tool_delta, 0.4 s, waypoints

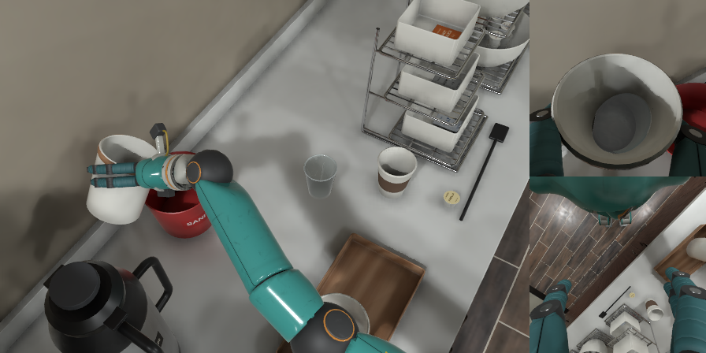R 476 646 375, 0 100 0, -98 0 -19, 126, tips 0 -75 146, 12 74 147, -12 74 147. L -311 755 564, -78 49 40, 63 57 53, 101, tips 0 58 147, 12 -62 149, -12 -59 147. Camera 1016, -6 81 58, 100 7 0

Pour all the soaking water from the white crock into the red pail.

R500499500500500500500 L498501501504500505485t500469499i500508502m500534500
